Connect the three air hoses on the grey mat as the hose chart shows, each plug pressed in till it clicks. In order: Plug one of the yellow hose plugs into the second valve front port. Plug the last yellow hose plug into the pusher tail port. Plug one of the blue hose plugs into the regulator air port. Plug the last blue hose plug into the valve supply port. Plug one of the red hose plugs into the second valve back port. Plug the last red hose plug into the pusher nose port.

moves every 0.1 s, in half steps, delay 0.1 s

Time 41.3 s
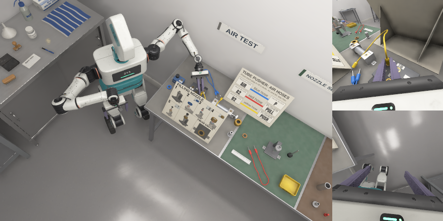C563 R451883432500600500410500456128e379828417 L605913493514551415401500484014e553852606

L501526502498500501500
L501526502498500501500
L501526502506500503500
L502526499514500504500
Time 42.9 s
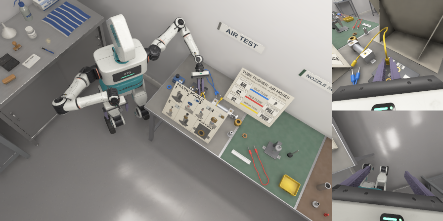C563 R452883432500600500410500456128e379828417 L605914493513559420401499484014e556845603

hold
hold
L499500503502500499515
L498488508
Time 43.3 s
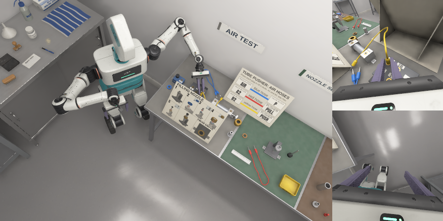C563 R452883432500600500410500456128e379828417 L606913494513559420401499483019e556844603

L498474513
L497460515
L496450514
L497446511
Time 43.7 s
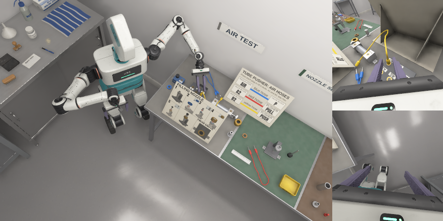C563 R452883432500600500410500456128e379828417 L605906496514560421401500483034e553841605

L499448510
L500458509
L500468504
L499484503
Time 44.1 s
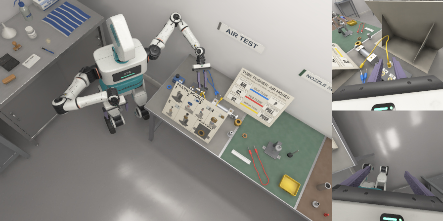C563 R452883432500600500410500456128e379828417 L605896498513560421401500483034e548837607

L500496500
hold
hold
L510502497511510503507
L522506495523520503500e554496465
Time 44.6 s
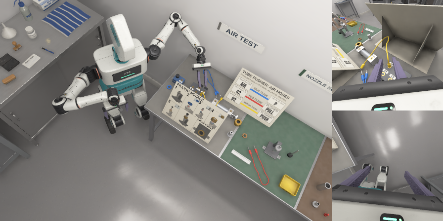C563 R452883432500600500410500456128e379828417 L605895499512560421401500484034e548837607

L539514492533528502500
L554518490541532500500
L566520486545534498500
L574522484545534495500
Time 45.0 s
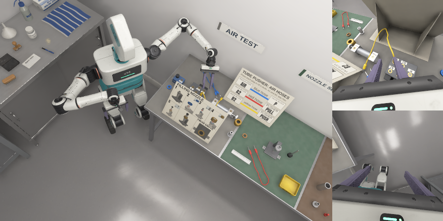C563 R452883432500600500410500456128e379828417 L617898496494582443401500510041e569839589

L581524485544534492500
L584528486542534488500
L581528485542534486500e556578341
L576526485542534481500
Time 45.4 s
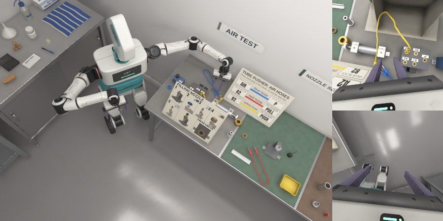C563 R452883432500600500410500456128e379828417 L632903493488594469406499533041e583853567

L567518485542534477500
L559514488541532475500
L545508491533528477500
L530502497522522481500
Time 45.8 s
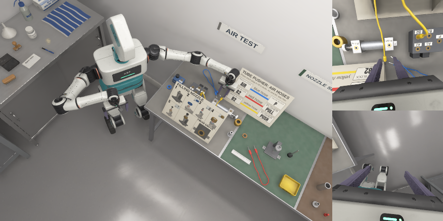C563 R452883432500600500410500456128e379828417 L646907490500600502418499557041e587856533

L518500499512512489500
hold
hold
hold
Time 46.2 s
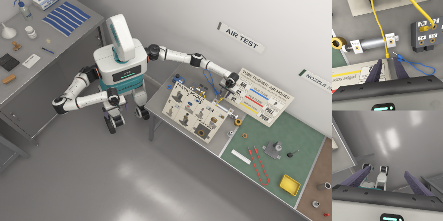C563 R452883432500600500410500456128e379828417 L648907490505600508421499561041e587856531

L501512502499498498484
L502528503
L502540503
L504544503499498498500
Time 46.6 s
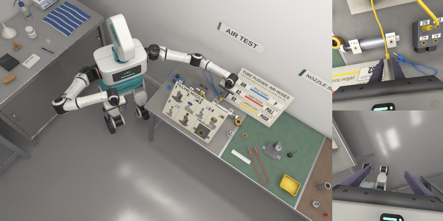C563 R452883432500600500410500456128e379828417 L648911490506600507420500560025e587857532

L502538503
L501528502
L502526499
L500528500
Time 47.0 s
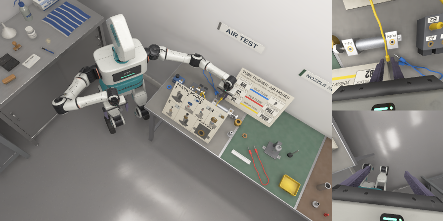C563 R452883432500600500410500456128e379828417 L648919491506600507420501560025e587861534

L500524500
L500518500
L500510500
L500506500
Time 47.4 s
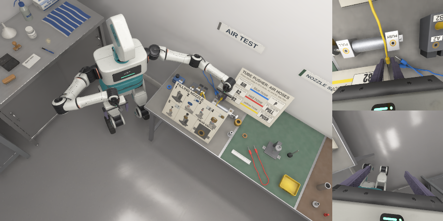C563 R452883432500600500410500456128e379828417 L648924491506600507420501560025e587863534

hold
hold
L500500500500500500474
hold
hold
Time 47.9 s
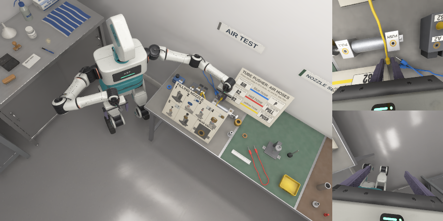C563 R452883432500600500410500456128e379828417 L648924491506600507420501560025e587863534

hold
hold
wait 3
L500470500
L499436498498498501500
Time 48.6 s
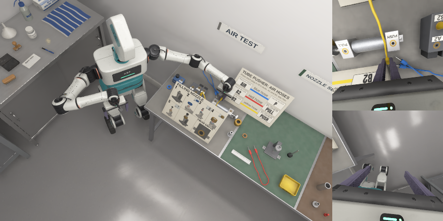C563 R452883432500600500410500456128e379828417 L648924491506600507420501560014e587863534

L494406497489490509500
L488394495476480515500
L483400491465472519500
L479416487460468522500
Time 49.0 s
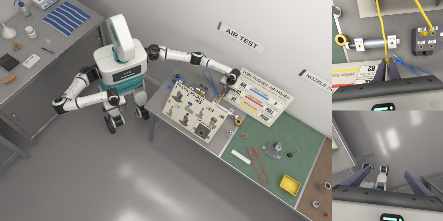C563 R452883432500600500410500456128e379828417 L647903490498600494414501551014e587856534

L475434484456468520500
L474452482454468516500
L472468483453468515500
L471480482454468512500
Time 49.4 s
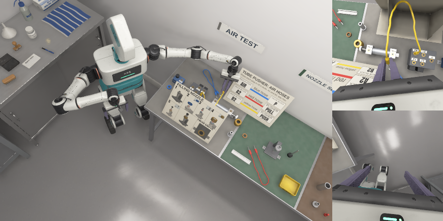C563 R452883432500600500410500456128e379828417 L641890486491592461404502527014e588855546

L471494482454470507500
L470506480453470506500e449428636
L470520480452470504500e443414607
L479536487451468502500e444434581
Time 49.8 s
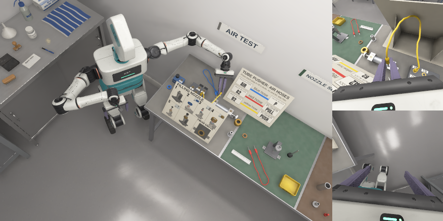C563 R452883432500600500410500456128e379828417 L635890482499573431400502504014e580848574

L486542496459472500500
L494540501470478499500
L496528500483486498500
L498512501
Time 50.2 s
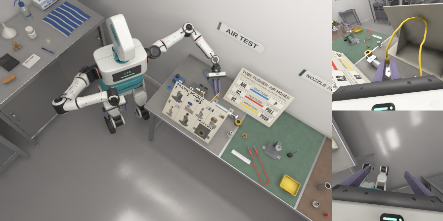C563 R452883432500600500410500456128e379828417 L632897481513551415401500485014e571840587

hold
L500502500
hold
hold
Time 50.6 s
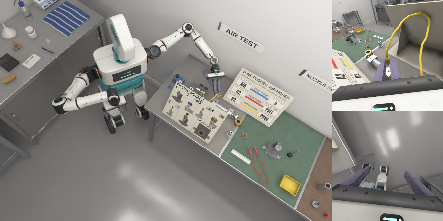C563 R452883432500600500410500456128e379828417 L632898481514550415401501484014e571841588

L503510501
L504522500
L506526499
L507524501
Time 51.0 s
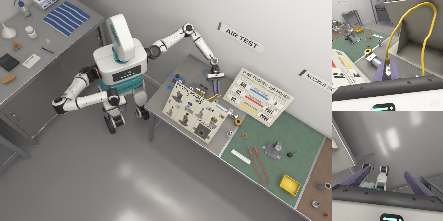C563 R452883432500600500410500456128e379828417 L633901480514550415401500484014e571842587

L503520501501500502500
L501520502
L501518502
L500514500
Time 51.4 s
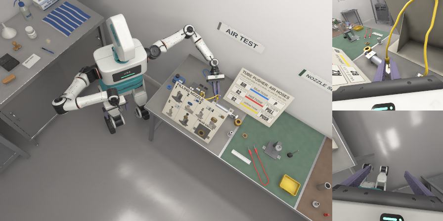C563 R452883432500600500410500456128e379828417 L633906481514551415401500484014e573844586

L499510498
L500512500
L500514500497500499500
L500512500495498498500
